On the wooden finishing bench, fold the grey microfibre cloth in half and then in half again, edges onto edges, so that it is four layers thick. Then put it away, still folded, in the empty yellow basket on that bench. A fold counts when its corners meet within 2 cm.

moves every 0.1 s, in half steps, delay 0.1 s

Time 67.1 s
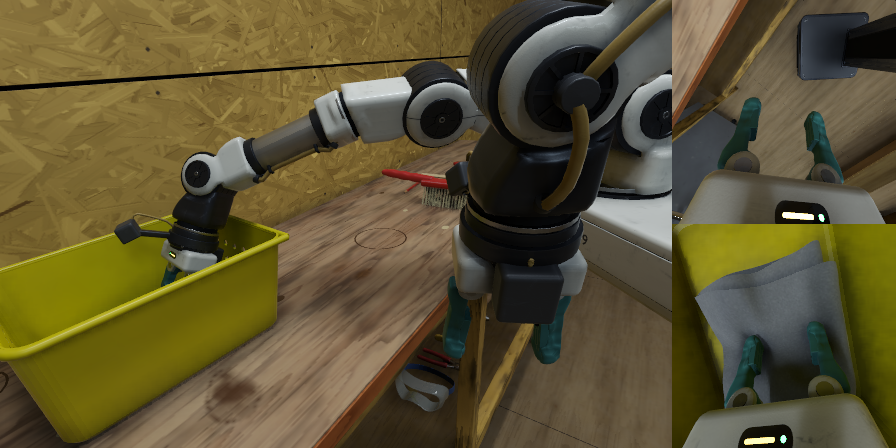C522 R431576369464588468427495568050e526512383 L523552313503598518598500482050e584455289

hold
hold
R503506500
hold
hold
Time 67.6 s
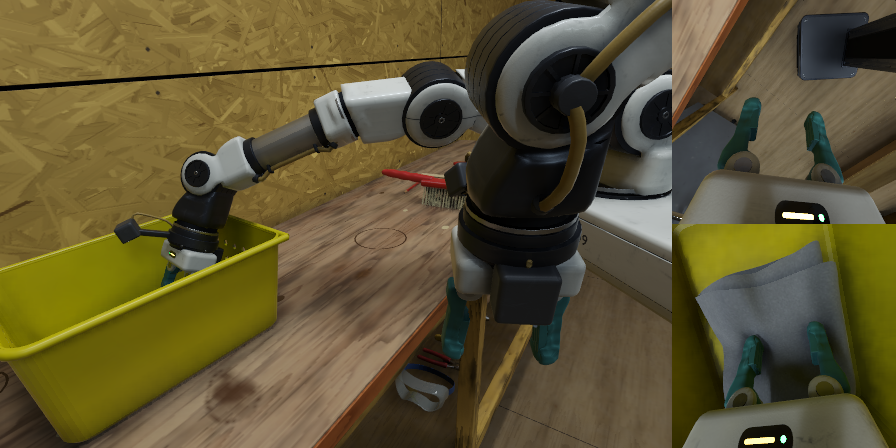C522 R431576369464588468427495568050e526511383 L523552313503598518598500482050e584455289

R504508502501500502490
R504508502501500502490
R504508502503500500490
R503506503503500500490
R503506503503500500490
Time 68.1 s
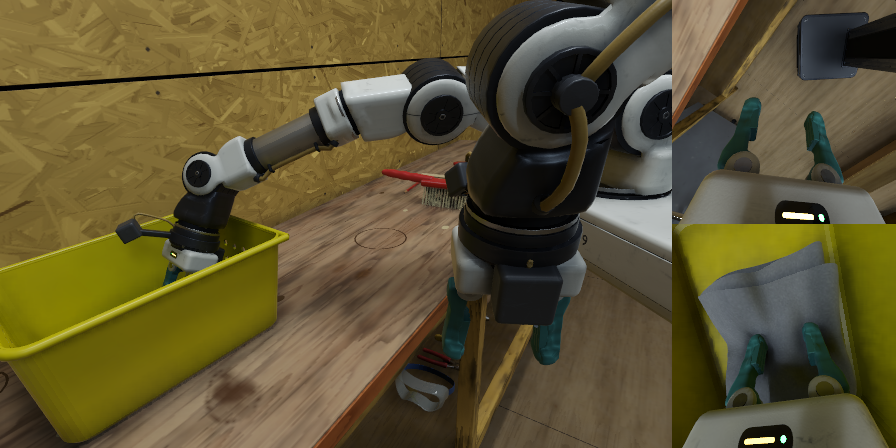C522 R432576369464588468427495568040e526511382 L523552313503598518598500482050e584455289

R503506503503500500490
R501506502501500502490
R501506502501500502490
R501506502501500502490
R501506502503500500490
